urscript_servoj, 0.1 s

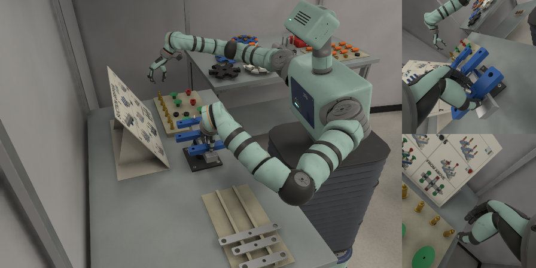R joints 63 75 -28 74 102 -83 26, 631 -449 105, 0 0 -100, 99 13 0, 30, tips 13 18 104, 18 60 105, 4 61 105. L joints 76 56 -41 104 125 -89 5, 498 91 103, 0 -1 -100, -13 99 -1, 32, tips 13 -16 105, 17 -61 106, 3 -61 105. Torso joints 179. Base. Camera 656 911 750, -13 -80 -58, -98 18 -3
servoj([1.0913, 1.3056, -0.4873, 1.2861, 1.7825, -1.4471, 0.4528]) # right
rq_move(161) # right
set_thumb([0.013, 0.018, 0.104]) # right
set_index([0.018, 0.060, 0.105]) # right
set_middle([0.004, 0.061, 0.105]) # right
servoj([1.3190, 0.9700, -0.7224, 1.8237, 2.1759, -1.5516, 0.0887]) # left
rq_move(154) # left
set_thumb([0.013, -0.016, 0.105]) # left
set_index([0.017, -0.061, 0.106]) # left
set_middle([0.003, -0.061, 0.105]) # left
set_torso([0.179])
set_base([0.000, 0.000, 0.0000])

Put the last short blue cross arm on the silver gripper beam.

rq_move(162) # right
set_thumb([0.013, 0.018, 0.105]) # right
set_middle([0.004, 0.060, 0.105]) # right
rq_move(116) # left
set_thumb([0.013, -0.010, 0.105]) # left
set_index([0.017, -0.067, 0.106]) # left
set_middle([0.003, -0.068, 0.105]) # left
set_base([0.000, 0.000, 0.0002])
